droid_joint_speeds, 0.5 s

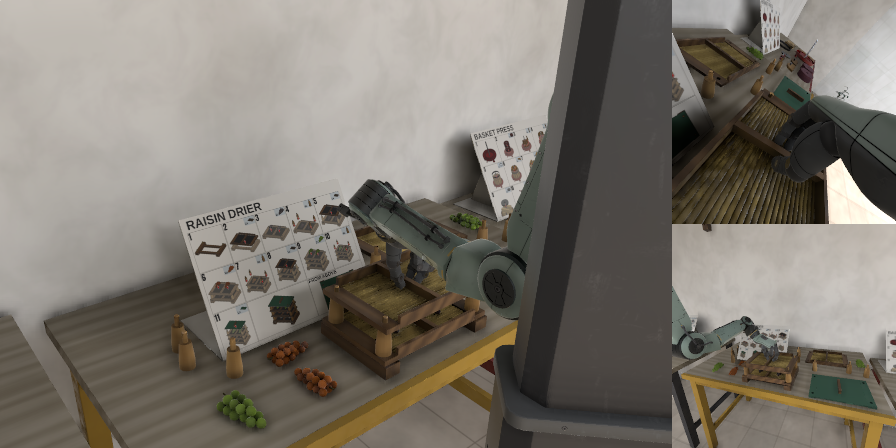R joints -42 8 89 -41 -91 85, 522 218 131, 9 -2 -100, 71 -70 8, 20, tips 19 36 148, 31 74 150, 8 75 150, -14 50 70. Torso joints 789. Base. Camera -660 245 782, 91 10 -41, 11 -99 1

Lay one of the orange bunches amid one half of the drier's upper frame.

[-0.13, 0.03, 0.12, 0.00, -0.20, -0.06, 0.73, 0.000, 0.003, 0.000, 0.000, 0.003, 0.000, 0.000, 0.003, 0.000, 0.000, -0.001, 0.011, 0.000, 0.000, 0.000, 0.000]
